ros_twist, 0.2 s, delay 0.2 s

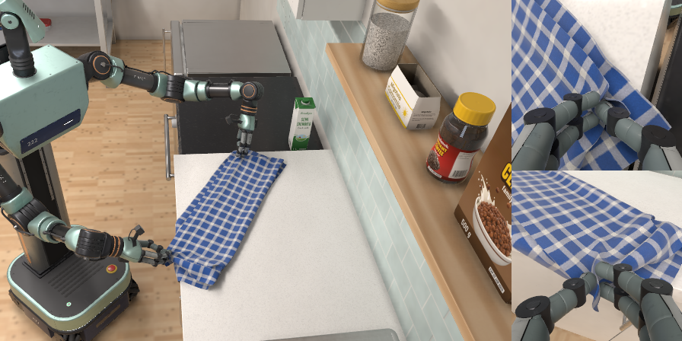R 647 -31 936, 49 72 -50, 87 -47 18, 0, tips 0 -9 146, 12 6 147, -12 7 147. L 536 494 937, 20 -47 -86, -74 50 -44, 0, tips 0 8 146, 12 -5 147, -12 -4 148. Camera 1348 -701 2194, -38 62 -68, 80 59 9

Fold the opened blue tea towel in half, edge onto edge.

right_twist: {linear: {x: 0.000, y: 0.001, z: -0.007}, angular: {x: 0.00, y: 0.00, z: 0.00}}
right_gripper: {position: 0.000}
right_thumb: {thumb_x: 0.000, thumb_y: 0.000, thumb_z: 0.000}
right_index: {index_x: 0.000, index_y: 0.000, index_z: 0.000}
right_middle: {middle_x: 0.000, middle_y: 0.000, middle_z: 0.000}
left_twist: {linear: {x: 0.000, y: 0.000, z: 0.000}, angular: {x: 0.00, y: 0.00, z: 0.00}}
left_gripper: {position: 0.000}
left_thumb: {thumb_x: 0.000, thumb_y: 0.000, thumb_z: 0.000}
left_index: {index_x: 0.000, index_y: 0.000, index_z: 0.000}
left_middle: {middle_x: 0.000, middle_y: 0.000, middle_z: 0.000}
